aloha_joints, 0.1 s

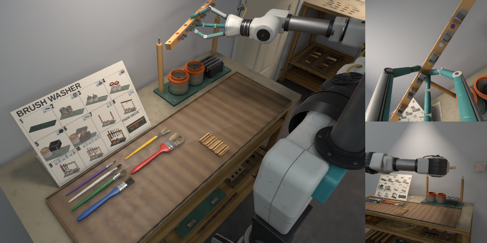R joints 64 89 -69 105 -99 3 2, 671 -382 353, 95 27 -15, -12 -12 -99, 16, tips 0 -22 199, 4 9 196, -5 9 196. Torso joints 383. Base. Camera -30 386 851, 49 -50 -72, -70 -71 2
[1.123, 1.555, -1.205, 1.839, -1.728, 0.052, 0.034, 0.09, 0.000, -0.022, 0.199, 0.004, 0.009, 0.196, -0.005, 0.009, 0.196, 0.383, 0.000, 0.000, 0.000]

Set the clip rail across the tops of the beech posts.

[1.071, 1.532, -1.051, 1.935, -2.655, 0.223, 0.987, 0.00, 0.000, -0.001, 0.193, -0.005, -0.008, 0.190, 0.003, -0.005, 0.191, 0.387, 0.000, 0.000, 0.000]
